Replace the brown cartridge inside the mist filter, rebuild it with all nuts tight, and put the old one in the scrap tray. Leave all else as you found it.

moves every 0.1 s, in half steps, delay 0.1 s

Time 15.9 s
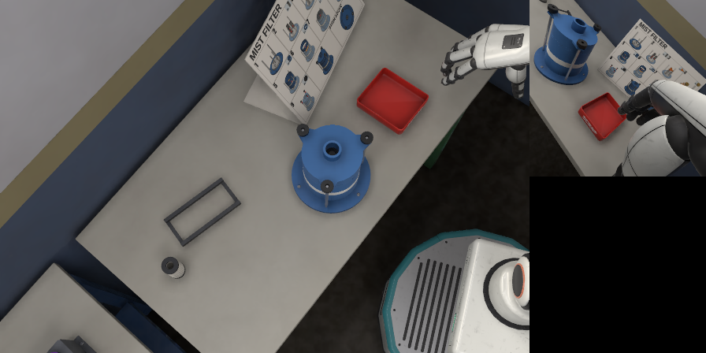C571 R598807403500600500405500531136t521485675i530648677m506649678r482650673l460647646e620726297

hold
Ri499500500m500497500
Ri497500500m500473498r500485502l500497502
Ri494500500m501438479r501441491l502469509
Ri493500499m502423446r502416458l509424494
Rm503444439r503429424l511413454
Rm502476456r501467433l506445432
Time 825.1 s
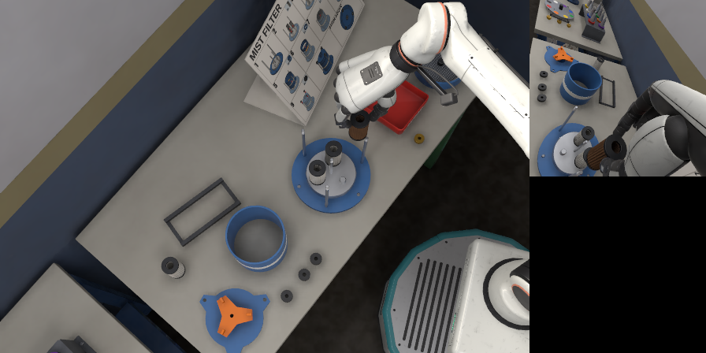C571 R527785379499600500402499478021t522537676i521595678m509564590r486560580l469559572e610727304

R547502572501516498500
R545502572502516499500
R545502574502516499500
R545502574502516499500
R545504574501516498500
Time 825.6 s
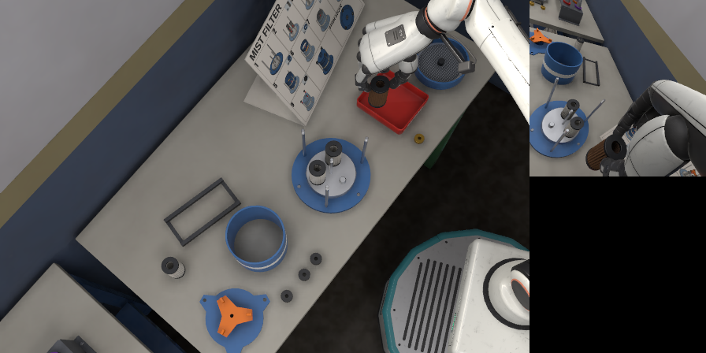C571 R539786400499600500400499493021t522537676i521595678m509564590r486560580l469559572e610729313

R545504572500514500500
R546508570502514501500
R544524561502516499500
R536544548502516499500
R521562527502512499500
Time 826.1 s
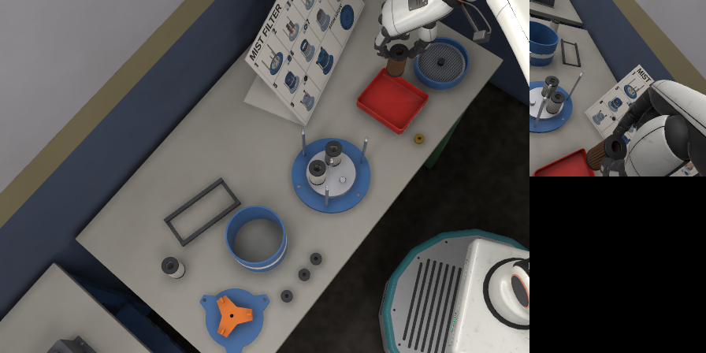C571 R551790419499600499400500508021t522537676i521595678m509564590r486560580l469559572e610733323

R508574509502510499500
R502582499
R502584494
R501584496
R499582498
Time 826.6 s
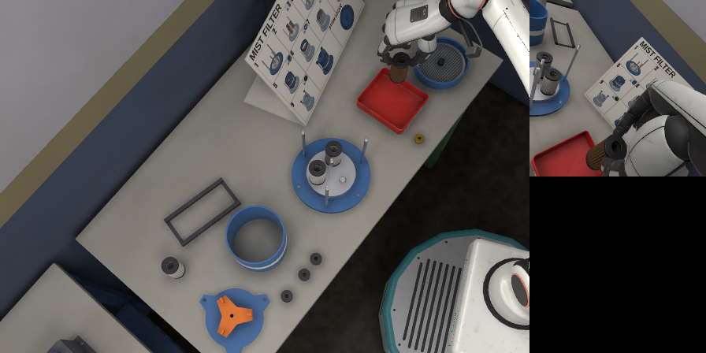C571 R553812421500600500401500514021t522537676i521595678m509564590r486560580l469559572e610733324

R498580499
R498574499
R499562498
R499548498
R499530498
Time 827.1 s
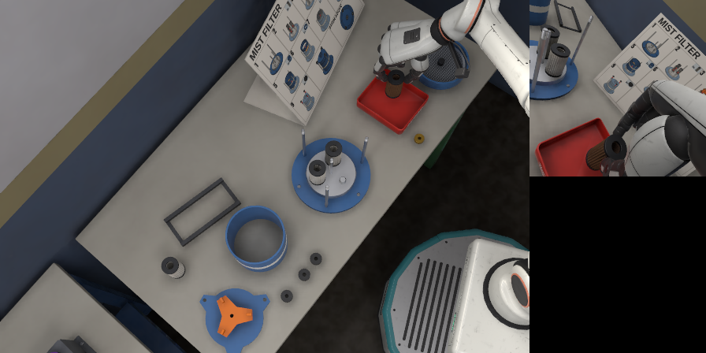C571 R552832422500600500401500514021t522537676i521595678m509564590r486560580l469559572e609736329

R501518498
hold
Rt501511498i501488497m500501499r500502499
Rt501507499i501493498
hold
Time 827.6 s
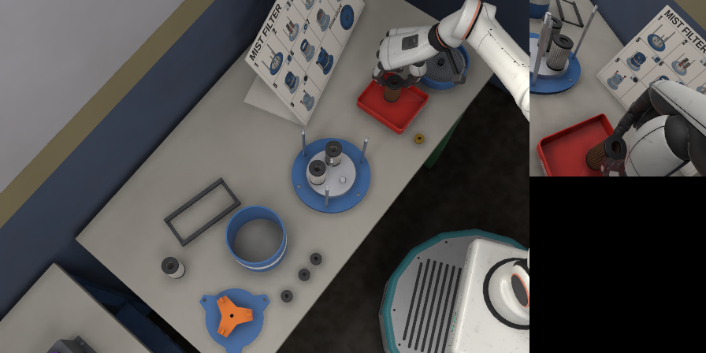C571 R552836422500600500401500514022t522537676i521595678m509564589r486561579l469559572e609736329

hold
hold
R501500498
R501502498
R501504496
R501504496
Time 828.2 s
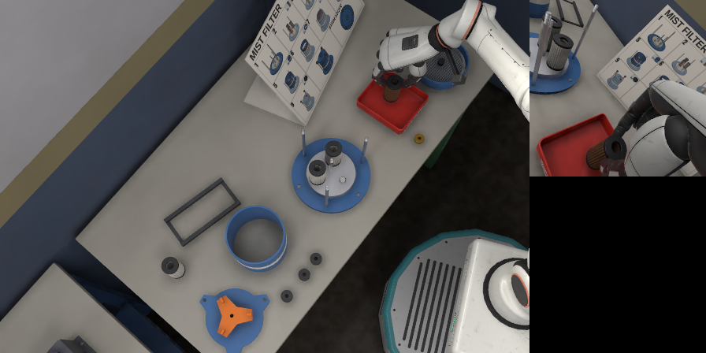C571 R552836422500600500401500514022t522536677i522595678m509564589r486561579l469559572e609736329

R501504498
R501504498
R501504498
R501504496
R501504496
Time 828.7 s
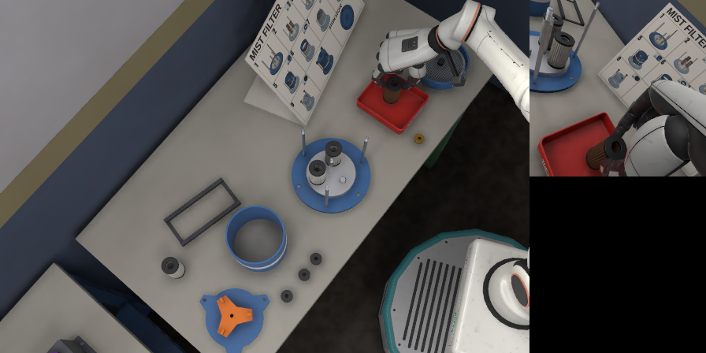C571 R553838422500600500401500514022t522536677i522595678m509564589r486561579l469559572e609736330

R501504498
R501502498
R501502498
R501502498
R501504498
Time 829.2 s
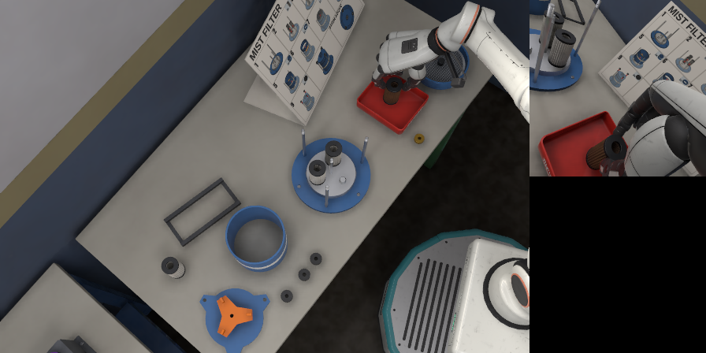C571 R553839422500600500401500514022t522536677i522595678m509564589r486561579l469559572e609736330

R501506498
R501498498t501511498i501490498
R501496498
hold
hold
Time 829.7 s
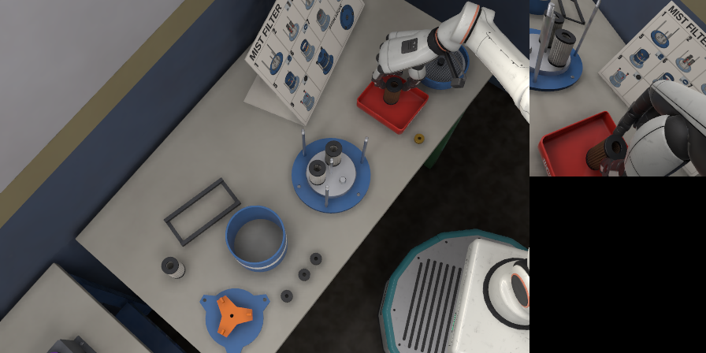C571 R553839422500600500401500514022t522537677i521595678m509564589r486561579l469559572e609736330

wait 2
Rt500505499i501494499
Rt500501500i500499500
Rt500499500i500501500
Rt500499500i500502500
Rt500498500i500502500
Rt500497500i500503500
Rt500492500i500508500m500498505r500499502l500499502
Rt500491500i500508500m500499508r500497509l501497507
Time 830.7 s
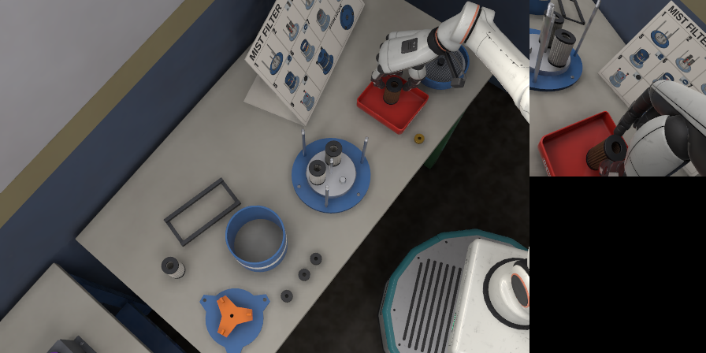C571 R553839422500600500401500514029t522532677i521601678m509564590r486561580l469559572e609736330

Ri500506500m500499508r500498506l501498505
Rm500500509r500496506l501498508
Ri500501500m500499508r500497505
Rm500499507l500499506
Rt499500500r500500503l500500503
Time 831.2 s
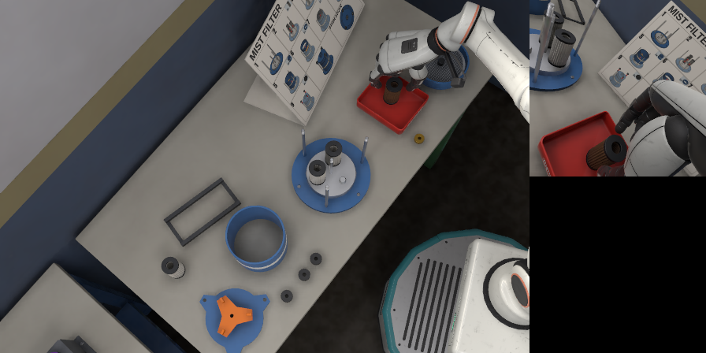C571 R553839422500600500401500514038t522525677i521607678m509562604r486556590l470556583e609736330

Rr500501502
Rr500501502
Rr500501502
hold
R501496498
R501490498
R501478498
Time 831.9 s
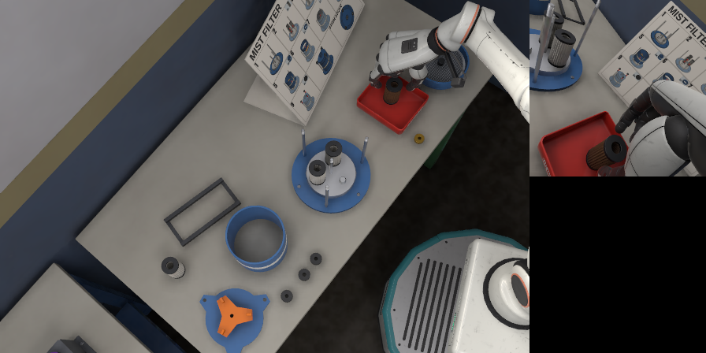C571 R553838422500600500401500514038t521525677i521607678m509562605r486557593l469556584e609736330

R501464498
R502448499
R503432497
R501418496
R499406498
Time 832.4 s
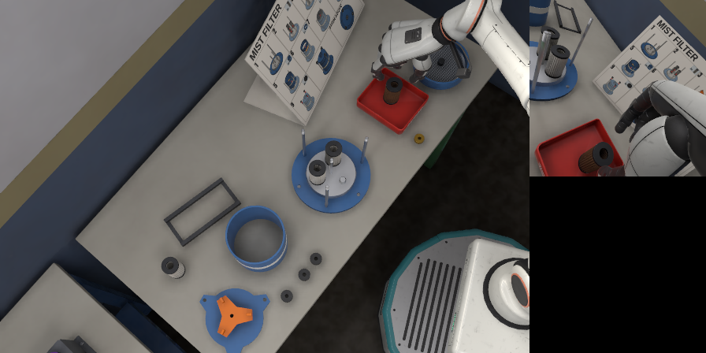C571 R553823422500600501401500514038t521525677i521607678m509562605r486557593l469556584e610734325

R497400497
R492398491
R482402478
R466416461
R449438445
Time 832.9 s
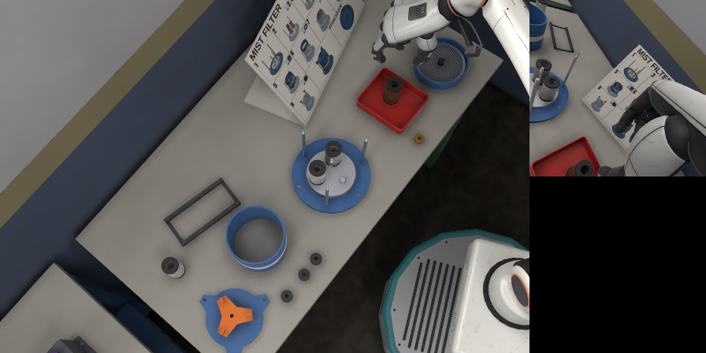C571 R549797417500600501401500514038t521525677i521607678m509562605r486557593l469556584e610731318

R438466434
R432484428
R430492427
R428496426
R430498427
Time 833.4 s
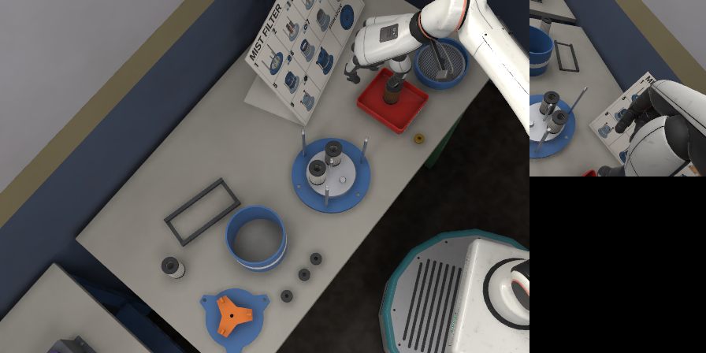C571 R530792398501600501401501514038t521525677i521607678m509562605r486557593l469556584e610728307

R430498427
R430496427
R430492427
R432492426
R434494426
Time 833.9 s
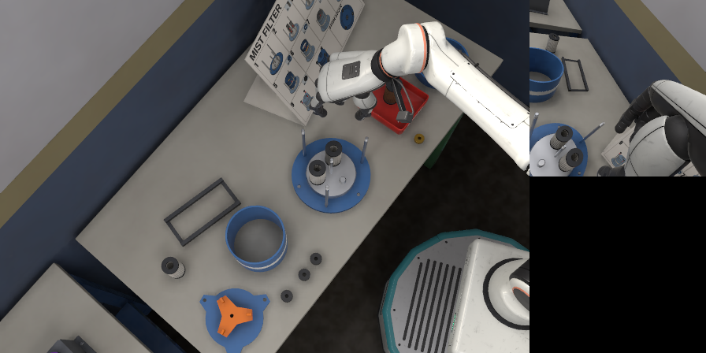C571 R511791378501600501401501514038t521525677i521607678m509562605r486557593l469556584e610727299

R434498428
R433500432
R430502433
R429504437
R424506440
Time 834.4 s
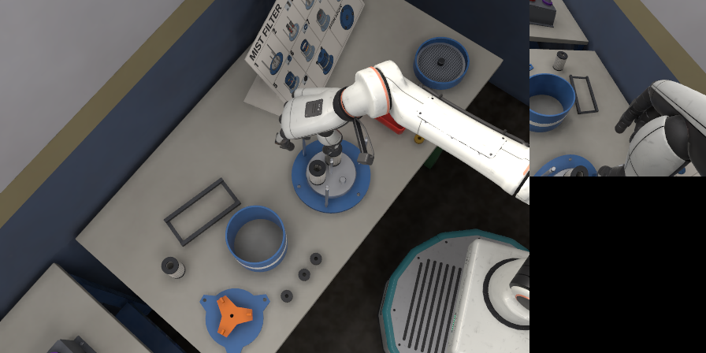C571 R491792359501600501401501514038t521525677i521607678m509562605r486557593l469556584e607727298

R420506441
R420508439
R420510439
R422512441
R421512443
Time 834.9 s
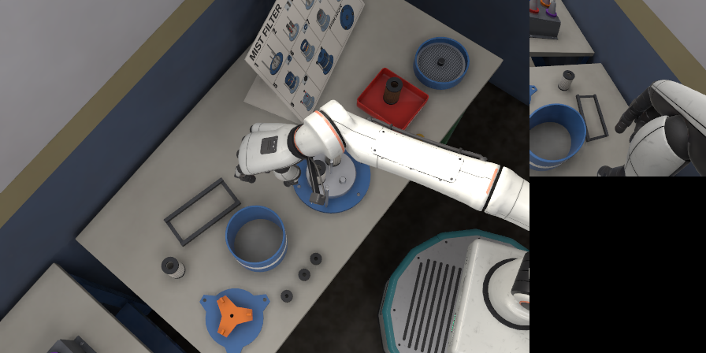C571 R469795342501600501401501514038t521525677i521607678m509562605r486557593l469556584e596729299

R421514443
R421514443
R420514445
R420516447
R419520449
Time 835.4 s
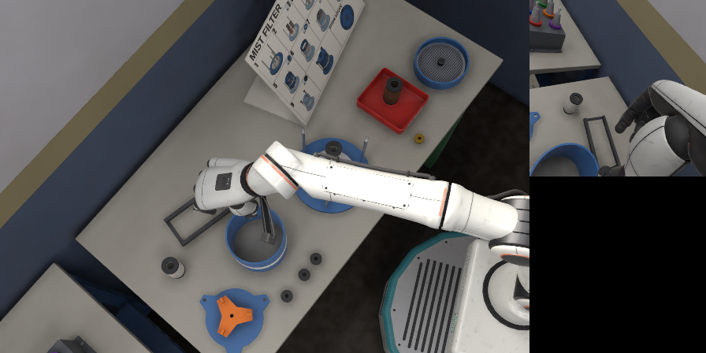C571 R446799326501600501401501514038t521525677i521607678m509562605r486557593l469556584e579736300

R417524450
R418528455
R420534462
R420542466
R422548468
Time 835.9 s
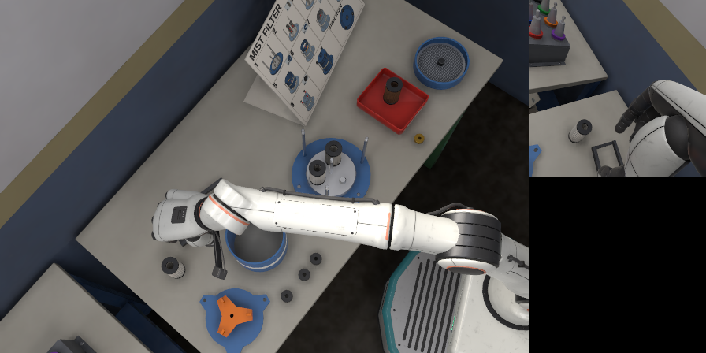C571 R424808313502600501401501514038t521525677i521607678m509562605r486557593l469556584e558750298

R423554471
R435560474
R456566485
R478564496
R493554502499500504500
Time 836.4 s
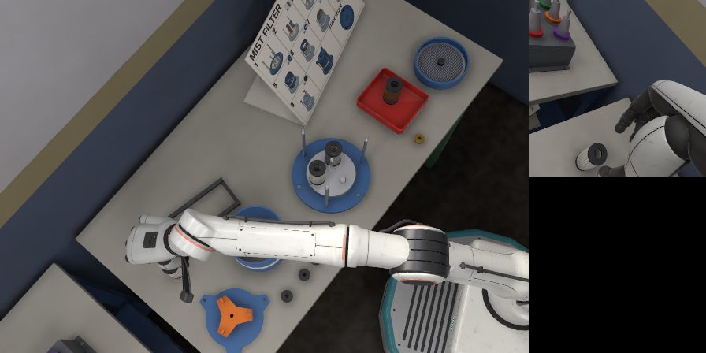C571 R409825306501600501401501514038t521525677i521607678m509562605r486557593l469556584e545766297

R499540504
hold
R503502505
hold
hold
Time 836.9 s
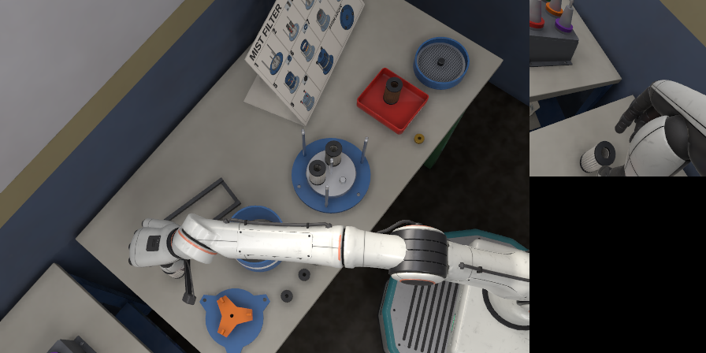C571 R408830307500600500401500514038t521525677i521607678m509562605r486557593l469556584e545765297

hold
hold
R503496503
hold
R503496503
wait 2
R504504501
R504510501
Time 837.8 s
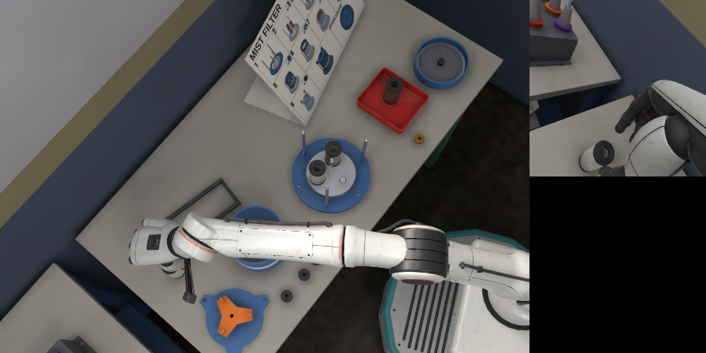C571 R408830307500600500401500514038t521525677i521607678m509562605r486557593l469556584e545765297

hold
hold
hold
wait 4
R502502501t500503500i500498500
R502506501t501509499i501493499m500500498r500500498l501500499
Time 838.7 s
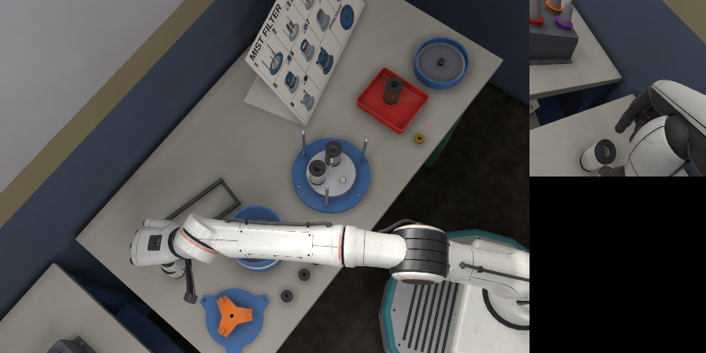C571 R408832307500600500401500514038t521525677i521607678m509562605r486557593l469556584e545765297

R504508501t500504500i500497500m499500500r500500501l501500500
R504508501t500499500i500501500r500500501
R502508501i500503500
R502510501i500501500m500500501
R504510501
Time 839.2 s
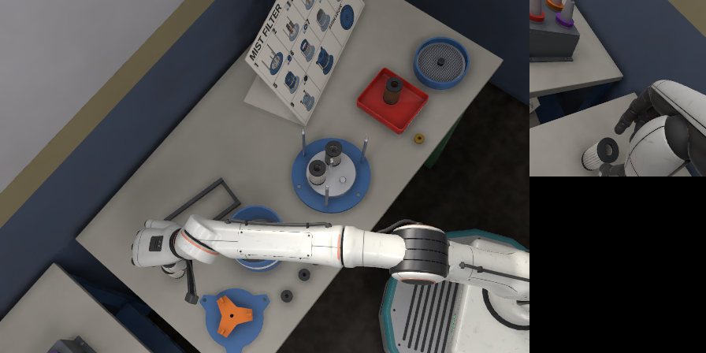C571 R408835307500600500401500514034t521528677i522605678m508562605r486557594l470556584e545765297

R504508501
R501506502
R501508502
R503510503
R504508501
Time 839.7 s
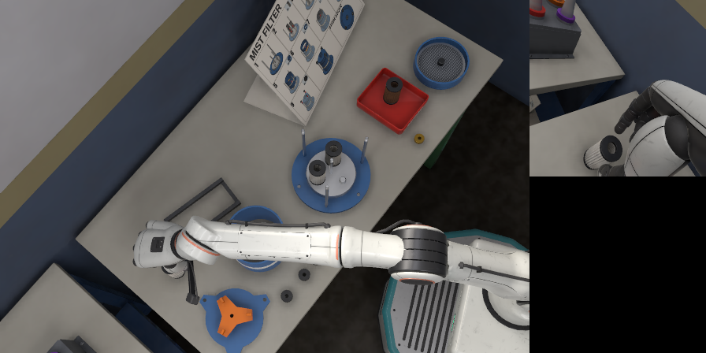C571 R408838307500600500401500514035t521527677i522605678m509561605r486557594l470556584e545766297

R502506501
R501508502
R501506502
hold
hold
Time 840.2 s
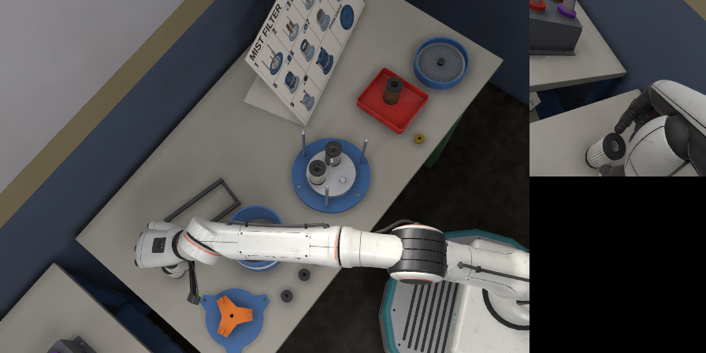C571 R408840308500600500401500514035t521527677i522605678m509561605r486557594l470556584e544766297

hold
Rt500502500
Rt500506500i499496500
hold
Rt500505500i500496500
Rt500504500i500495500
Rt500504500
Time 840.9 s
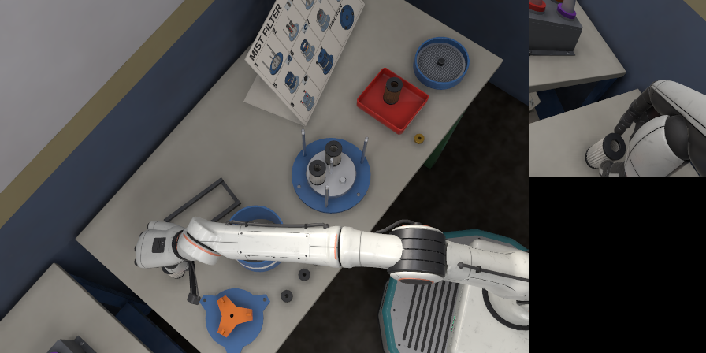C571 R408840308500600500401500514026t521534677i522601678m509561605r486557594l470556584e544766297

Rt500504500i500495500
Rt500504500i500495500
Rt500504500i500495500
Rt500502499i500498499
Rt501510497i501490497m500500497r500500497l500500498
Rt501518495i502482495m500500495r500500496l500500496
R502498501t502522494i503479494r500500496
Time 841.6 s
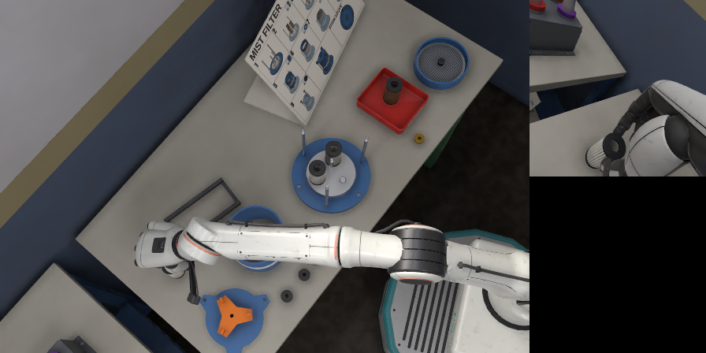C571 R408840308500600500401500514019t522539676i522596677m509562603r486557591l470556582e544766297

Rm500500495r500500496l501501496
Rm500500496r500500496l501501497
Rm500500496r500500496l501501497
Rm500500496r500501496l500501497
Rm500500496r500501496l500501497
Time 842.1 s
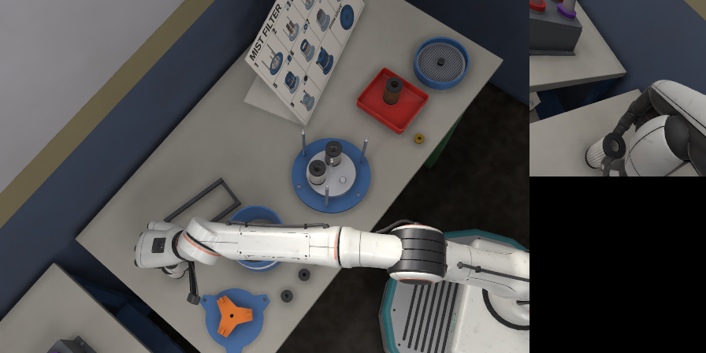C571 R408840308500600500401500514018t522539676i522596677m509562596r486557585l470557577e544766297

R504492501m500500496r499501496l500501497
R504486501m500500496r499501496l500501497
R502472501
R501458502m500502498r500502498l500501498
R504440501
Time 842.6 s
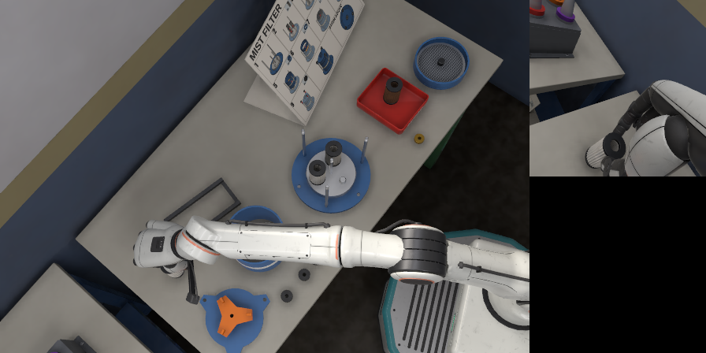C571 R408835308500600500401500514019t522539676i522596677m509562590r486559580l469559573e545766297

R508426502
R517418507m500501499r499502499
R527420514
R544426521
R558438523
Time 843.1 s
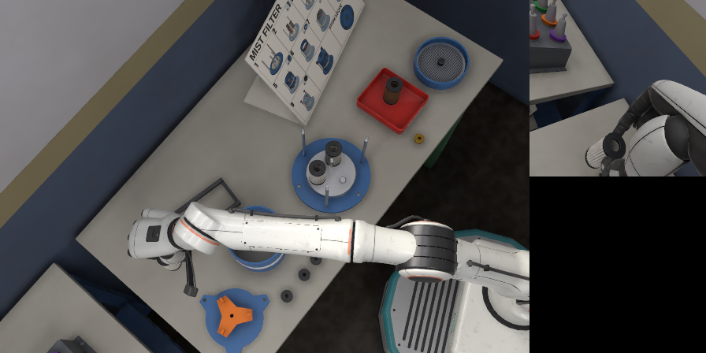C571 R413815310500600500401500514020t522539676i522596677m509564589r485561579l469560572e550758298

R565442528
R569442529
R570446531501498498500
R574450532501494498500
R578456534499490498500
